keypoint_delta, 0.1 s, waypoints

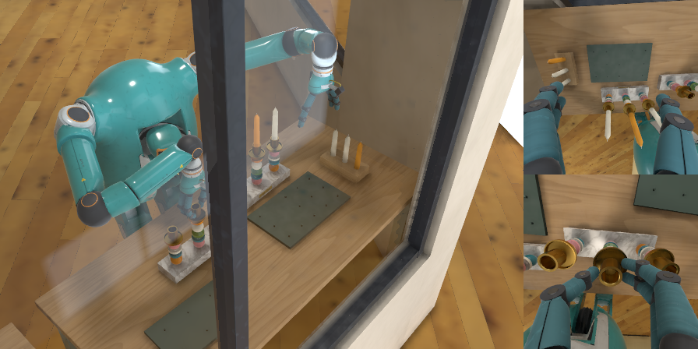R -190 1230 1222, 0 100 -1, -57 -1 -82, 31, tips 0 -25 146, 12 23 146, -12 23 147. L 184 1038 1447, 0 100 0, -74 0 -67, 126, tips 0 75 145, 12 -74 147, -12 -74 147. Base. Camera 1432, 1 67 75, 100 -1 0

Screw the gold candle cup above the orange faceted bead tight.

R499499500504500504499500496t500498499i500502500m500503500 L500501500 B500500500
